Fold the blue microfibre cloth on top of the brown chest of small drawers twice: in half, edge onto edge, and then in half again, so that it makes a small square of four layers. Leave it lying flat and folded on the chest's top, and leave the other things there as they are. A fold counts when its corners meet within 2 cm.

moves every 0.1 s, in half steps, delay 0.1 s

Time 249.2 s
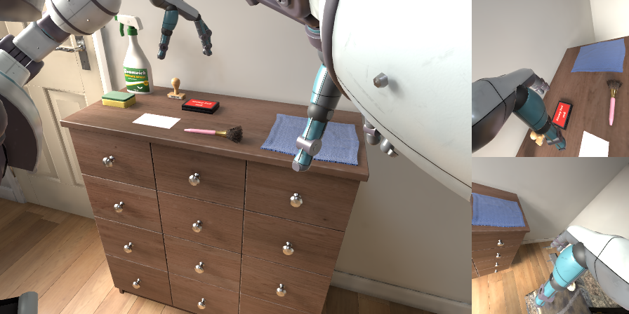C531 R538551336500600500588500547119t521486652i530630654m506630655e548525217 L463551477501600500412501453119t521514652i530370654m506370654e343559462

hold
R506504511500496500500t500503501i500497501m500496500 L510504492500496500500t500497501i500503501m500504500
R513512527500492500500t500507501i500493501m500493500 L523512480500492500500t500493501i500507501m500507500
R521520544500486500500t500510501i500490501m500490500 L538518468502486499500t500490501i500510501m500510500
R527526554502482499500t500511500i500489500m500489500 L550524460502482499500t500489500i500511500m500511500e478370478
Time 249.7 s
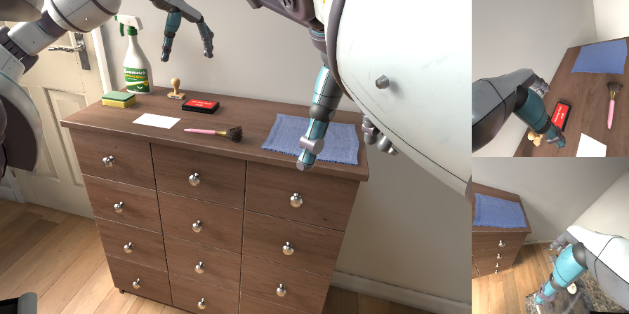C531 R540553341500600500586500551109t521493653i530622655m506624654e550527220 L467553473500600501414501448109t522507653i530378655m506377654e340547460

R530530564502480499500t500510500i500490500m500489500 L557526451501478497500t500490500i500510500m500511500
R536534574502476499500t500510500i500490500m500489500 L567534443499476498500t500490500i500510500m500511500
R539538584502474499500t500511500i500490500m500489500e519524549 L572536439501474497500t500489500i500510500m500511500
R545540588504472499500t500512500i500490500m500489500e517526551 L577540436501472497500t500488500i500511500m500511500
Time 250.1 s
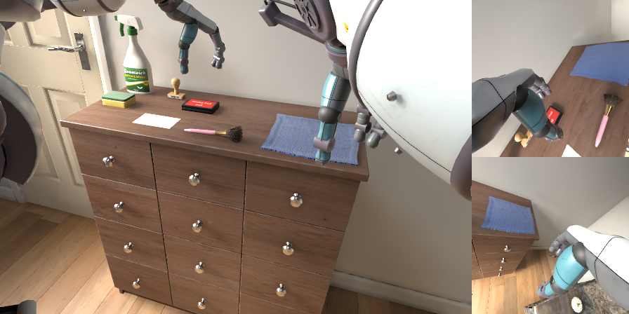C531 R547560356500600500576500565083t522506653i530609655m506610654e554531229 L480560463499600502424501435083t522494653i530391655m506390654e345515455

R545540588504472499500t500512500i500489500m500489500e519532549 L581538432501472496500t500488500i500511500m500511500
R543540589504470499500t500511500i500489500m500489500e519532555 L580538431501472496500t500489500i500511500m500511500
R543540589504470499500t500510500i500489500m500489500 L578540431501472496500t500490500i500511500m500511500
R540538586504470499500t500509500i500489500m500489500 L577538436501470496500t500491500i500511500m500512500e633420476
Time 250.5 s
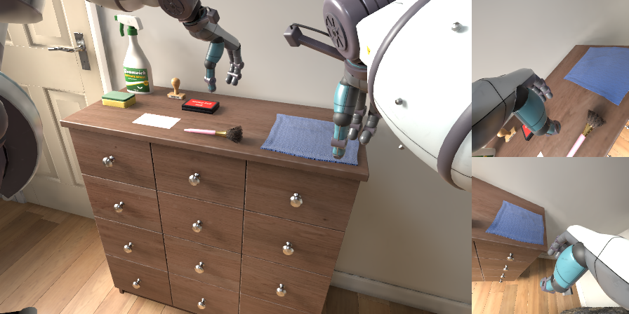C531 R555567371500600500563500577059t521518653i530597655m506598655e557536238 L494567450500600502437502423059t522482653i530403655m506402655e361495451

R538536582504468499500t500509500i500489500m500489500 L574536439501470497500t500491500i500511500m500512500e636438479
R537536578506470498500t500509500i500494500m500495500 L569538441499470498500t500491500i500506500m500505500e633460482
R537540576506474498500t500502500i500495500m500495500 L565540444499474498500t500498500i500504500m500504500e625498500
R537546578504478499500t500503500 L567546443501480497500t500497500e621536520
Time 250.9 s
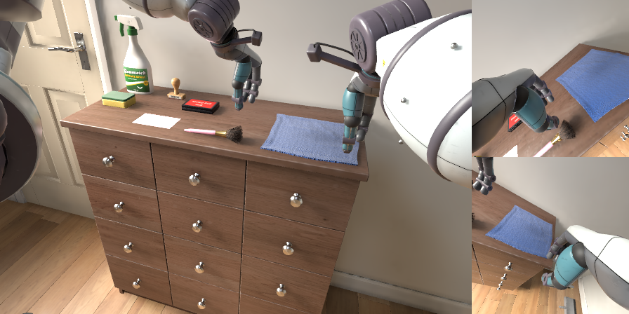C531 R563574388501600502545498589037t521529653i530586655m506587655e559541250 L508574438501600503455503411037t522471653i530414655m506414655e389481446

R538550580502482499500t500500499m500499500 L568550445501484497500t500500499i500502500m500501500e617558528
R533550573502484499500t500507499i500495499m500498499 L560550452499484498500t500493499i500505499m500502499e607562523
R528544558504486499500t500501500i500500499m500499500 L549542458500486500500t500499500i500501500m500501500e589558518
R519530542504490499500t500501500i500499499m500499500 L535530467500490500500t500498500i500501499m500501500e567552515
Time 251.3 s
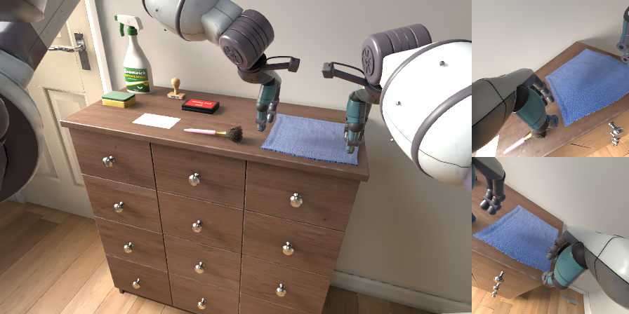C531 R570584403500600502533498594031t521532653i530582655m506584654e560548263 L521584427501600503467503406031t522468653i530418654m506416654e413490450

R512520530504492499500i500503500 L524520477500492500500t500501500i500497500m500499500e544540512
R505508515501496497500 L509510490i500498500e522524507
hold
R500500500 L500500500
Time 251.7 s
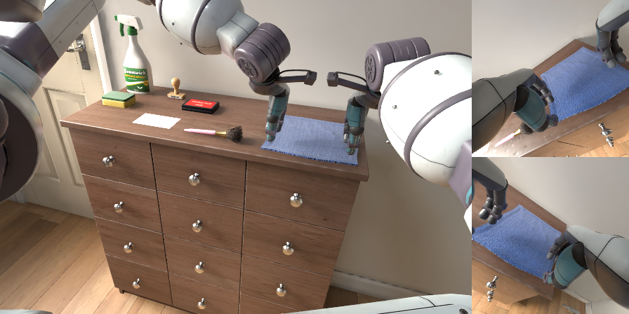C531 R573588408501600503529497596032t521531653i530584654m506584654e560551269 L526588423500600504471503404032t522468653i530416654m506416654e423499452

hold
R500506500 L502504499
R503520501 L503518501499500498500
R504534501 L501530502
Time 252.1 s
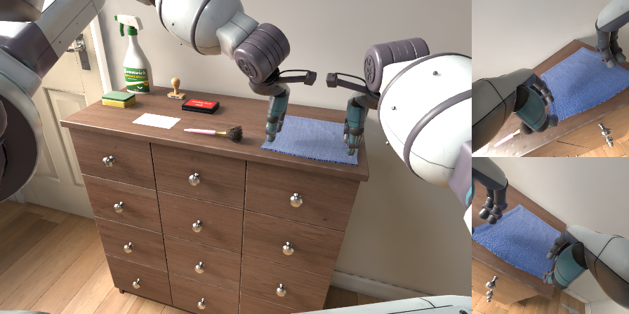C531 R573589408501600503529497596032t521531653i530584654m506584654e560552269 L526589423501600503471504404032t522468653i530416654m506415654e424499452

R504540501503500501500 L501534502
R503534501 L501530502
R503520501 L500520500
R500510500 L500510500
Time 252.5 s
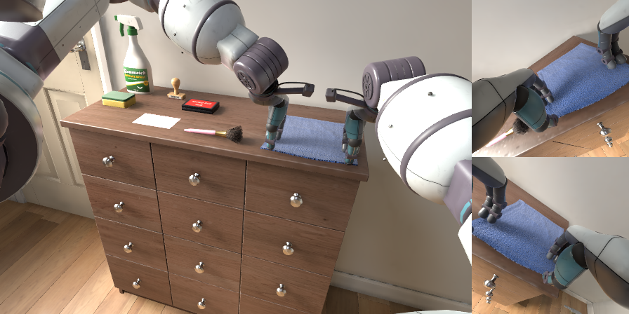C531 R573596409501600504529496596032t521531653i530584654m506584654e560556268 L526595424501600503471503404032t522468653i530416654m506415654e425501453

R500506500 L500506500t500502500
Rt500504500i500498500m500499500 L500506500t500497500i500503500m500501500
R500506500t501508499i500495499m500497499 L500508500t500492499i500506499m500502500
Rt501509498 Lt501488498i500508498m500504499
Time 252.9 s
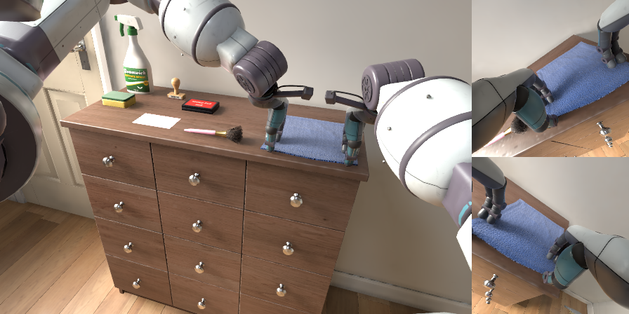C531 R573596409501600504529496596030t521532653i530584654m506583654e560556268 L526596423502600503471504404031t522468653i530417655m506416654e426502453

Rt501507499i500496499m500497499 L500506500
Rt500501500i500499500m500499500 Lt500497500i500503500m500502500
Rt499497501i500501501m500500501 Lt499502501i500499501
Rt499496501 Lt499504501
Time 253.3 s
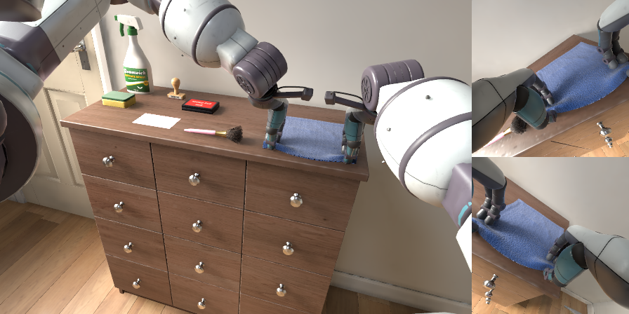C531 R573596409501600505529495596020t522540652i530580653m506580653e560556268 L526596424502600504471504404017t522459651i530423653m506419653e426502453

Rm500500501 Lm500501501
R502506499t500507499i500495499m500496500 Lt501493499i500505499m500504500
Rt502520494i500487496m500492497 L500506500t502480494i500513496m500508498
R502508499t503531489i500479493m500488496 L500508500t503470489i500520493m500511496
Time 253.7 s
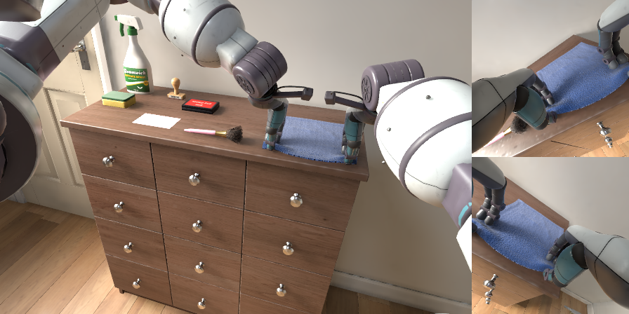C531 R573596409501600505529495596018t522540652i530578654m506579654e560556268 L526596424502600504471504404015t522458652i530424653m506421654e426502453

Rt503526489i500482493m500490496 Lt503475489i500518493m500510496
R500504500t502520492m500493498 Lt502479491m500507498
Ri499484495m500495499 Lt502479491i499517494
R500506500t502520491m501495499 Lt502478491i499518494m500504500
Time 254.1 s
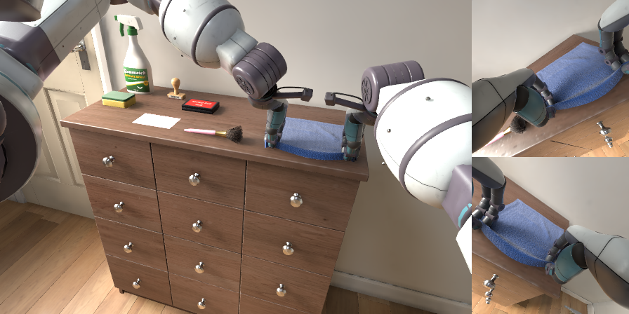C531 R573597409501600505529495596000t523552649i530572652m506570651e560557268 L526596423502600504471504404000t524449649i530429652m506431650e426502453

Rt502521491i499482494m501494499 L503506501t502477490i499519493m500504499
Rt502523490i499481493m501493498 L503508501t502476490i499520493m500505499
R503508501m500493498 Lt502475489i499520492m501505498
Rt503524489i500480492 Li499521492
Rt503525489m500493497 Lt502474488m501506498
Ri500480492 L503508501
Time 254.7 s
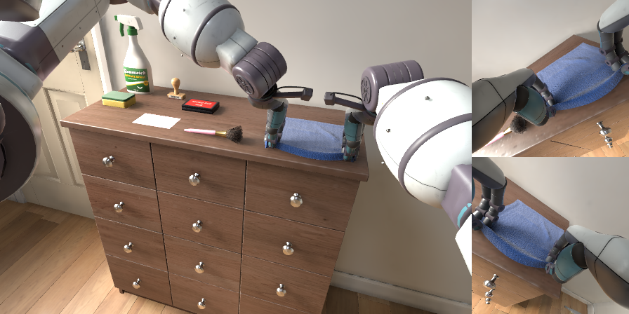C531 R573597409501600505529495596000t523551650i530571653m506568652e560557268 L526596424502600504471504404000t524449650i531430653m507433651e426502453

Rm500493497 Lt502473488i498521491
hold
R502510499t503526488i500479491m501492497 L502508499i498522491
Lt502472488
R501502497 L501500497m500506498e496510508
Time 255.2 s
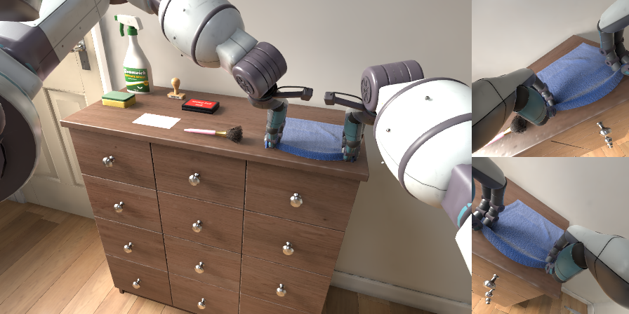C531 R573596409501600505529495596000t523552650i529571653m505567652e560557268 L526596423502600504471504404000t524449651i532430654m507434652e426502453

R501488496 L501486496500502500500t501471487e494520513
R499466492500500500500 L498466494i495523491m500506498e489514510
R496442489502500499500 L497444491502500499500t501471486i495523490e489490498
R497430499504500499500 L499432498506500500500e489476491
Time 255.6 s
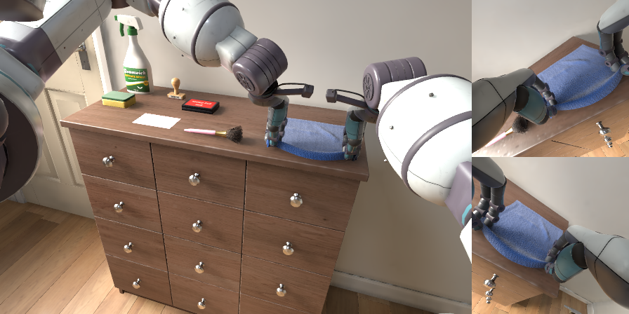C531 R573592408501600505529495596000t523552650i530571653m506567652e560554266 L526592423502600504471504404000t524449652i532430655m507436651e424503454

R505428520506500498500 L508428516508500499500t502470486i497524489m500506497
R516450547506500498500 L517448545506500500500
R524480570503500497500 L525478568506500500500i493523490
R523500574503500497500 L526500569t502470486i489516492
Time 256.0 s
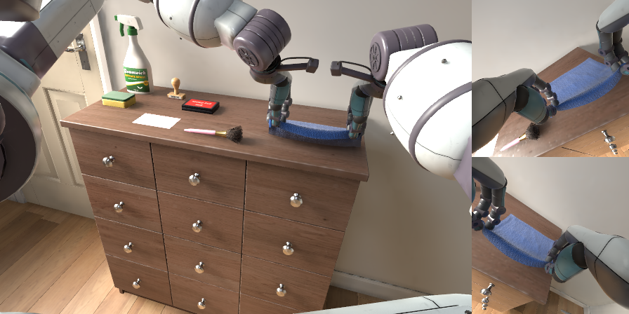C531 R574580411502600508529491595000t523552650i530571653m506567652e559550271 L527579426503600508471509405000t524448651i540436653m506436652e422500453

R521504562504500499500 L522506558504502499500
R515500537504500499500 L512502536504502499500i490517492
R505498515 Li495522490m501508497
L499498503
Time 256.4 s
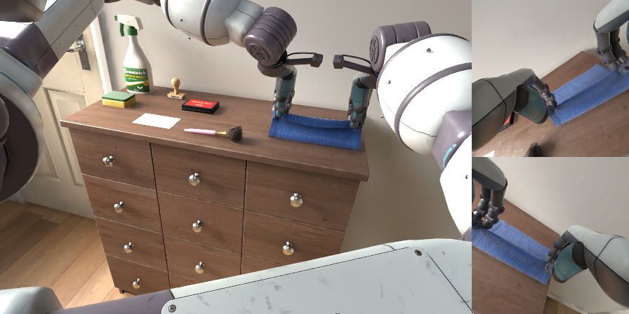C531 R579580424502600510529490595000t523552650i530571653m506567652e558550282 L532580438503599511470511405000t520447651i533433654m505435652e420501454

hold
Li502524490
Lt509470486
Li502524489
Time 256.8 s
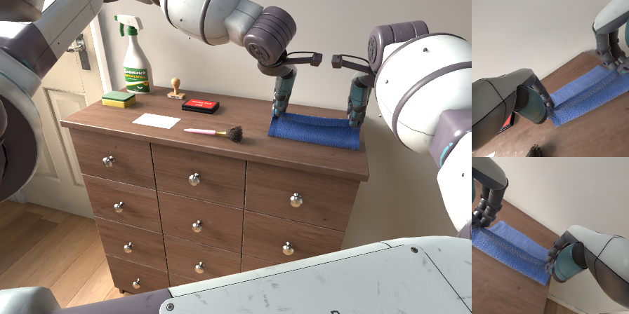C531 R578580424503599510529489595000t524552650i530571653m506567652e558550283 L532579438503599511470512405000t517448651i527432654m505433653e420501454

Lm501512495
R501500502502500499500 L501502502t506468485
R506508513504500499500 L505508515504500499500
R512516528506500498500 L510518530506498498500i499524489
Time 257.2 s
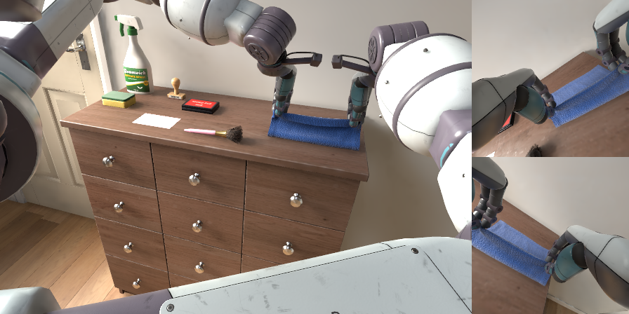C531 R579580425503599511529488595000t524552650i530571653m506567652e558551283 L532580439503599511470512405000t519449652i530433655m505433654e420501454

R517526543508500497500 L514528548508498497500
R520532552511500496500 L518534559509498497500
R520536552511500496500 L517536557509500495500e505530513
R516536547508500497500 L514536548507500496500
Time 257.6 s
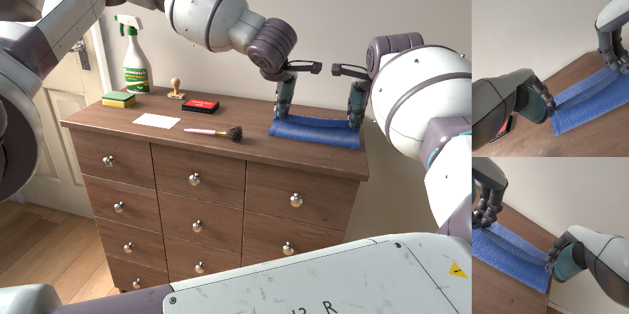C531 R582585434505598517528482594000t524552650i530571654m506567653e556556290 L535585449505598517472518406000t518449652i529433655m505433654e422505456

R512530536505500496500i499478491 L509532539
R509522527i499479491 L507524527504500499500
R507512515t501518493i498485494m500496498 L503512516t506477490i500517492m502506496
R503504508502500499500t498501499i497498498m500506500 L503504508t504497498i500501497m501496499
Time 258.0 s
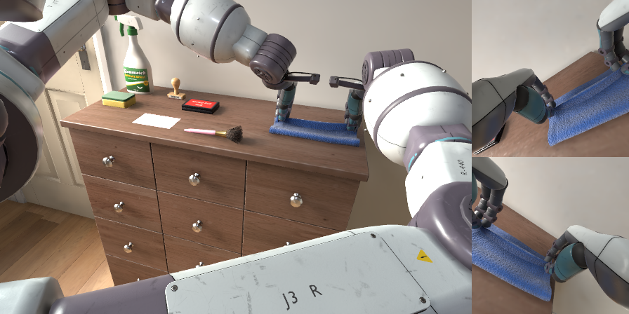C531 R584591440506598519528480594000t525552650i532570654m506566652e555558294 L537591456506598519472520406000t518449652i529433655m505433654e422508457

R501500504t497487503i498508501m499513502 L500500506t503513501i500489499m501488500
R502500506t498483503i499509501m500514502 L502500506t502517502i499487500m500487501
R503500508t498482503i500510501m500511502 L503498508t502518502i499488501m500489501
R501498510t499492501i500504501m500504501 L503498508t500508501i500494501m500496501
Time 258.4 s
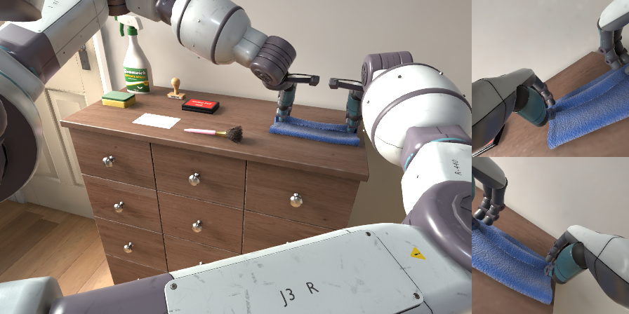C531 R585591442507598520528479594019t522539653i530578654m506579654e554559296 L538591457506598520472521406019t521461653i530422654m506421654e422509457

R501496508t500499500i500501500 L503496508t500501500i500499500
R501492508t500501500 L503492508t500499500m501500500
R502482506t500497500i500503500m500503500 L502482506500506500500t500503500i500497500m500496500
R501472504t500493500i500507500m500507500 L501472504498514501500t500506500i500494500m500494500
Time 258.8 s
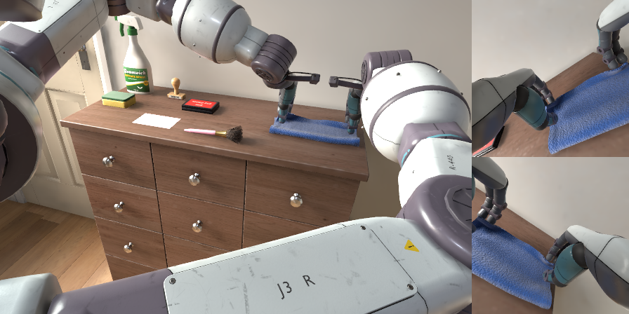C531 R585590444507598520528479594026t521535653i530581655m506581655e553558298 L538590459506598520471521407026t521465653i530419654m506419655e421508457

R499456496t500491500i500509500m500509500 L499462504498520501500
R496444489i500507500 L499458504499524503500
R494444477 L498464501499528503500
R490458463 L497474499499532503500
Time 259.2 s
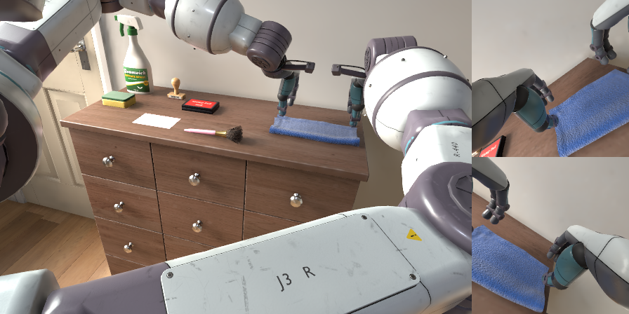C531 R585583443507598520528479594042t521527654i530589655m506590655e554554298 L539583460507598519460520411037t521471653i530413654m506413655e416507458

R488468453 L497486499499534503500
R485470448 L498490501496536501500
R484468440 L497494499496536501500
R481466432 L497496499496536501500
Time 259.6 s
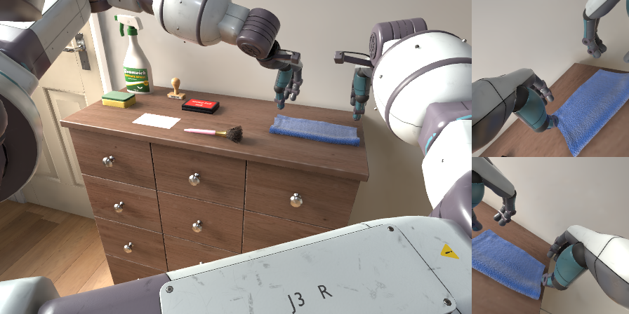C531 R582574433507598521528478594044t521526653i530591655m506591655e557550285 L538579459510598515437518425037t521471653i530413654m506413655e405509461

R480464429 L499496496497538503500
R481466426 L497498497497538503500
R482466428 L497500499497538503500e464524512
R481466432e505482435 L497502499497536503500
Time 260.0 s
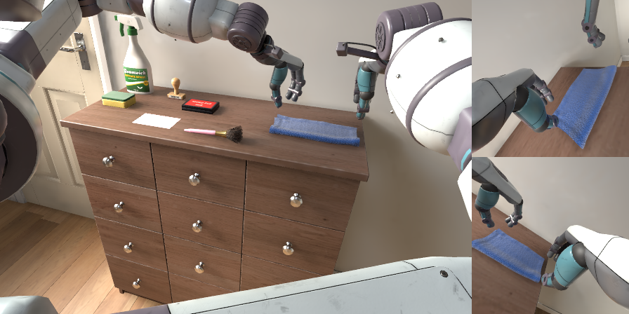C531 R579568420508598521528478593044t521526653i530591655m506591655e559548274 L538579458510599512421515441037t521471653i530413654m506413655e399512463

R484472442499500503500e503482446 L497504499497536503500
R486478448 L499506496496538501500
R486478448 L499508496496538501500
R485480444 L497514497497536503500
